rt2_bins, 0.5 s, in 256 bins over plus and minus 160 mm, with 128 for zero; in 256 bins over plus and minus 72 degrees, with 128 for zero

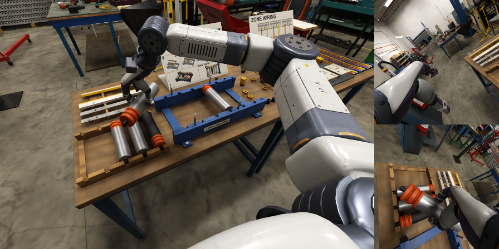R 576 -94 195, -10 -10 -99, 69 71 -14, 41, tips 15 20 124, 24 76 125, 7 76 125, -10 42 56, -22 42 51. L 442 395 374, 42 0 -91, -91 0 -42, 96, tips 15 12 123, 21 -106 124, 4 -106 125, -13 -107 122, -28 -104 102. Base. Camera 122 -37 536, 61 -31 -72, -45 -89 0

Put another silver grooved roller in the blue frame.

0 127 79 131 128 128 94 185 128 128 128 128 128 128 128 128 128 128 128 128 128 128 128 128 128 128 128 128 128 0 128 128 128 128 128 128 128 128 128 128 128 128 128 128 128 128 128 128
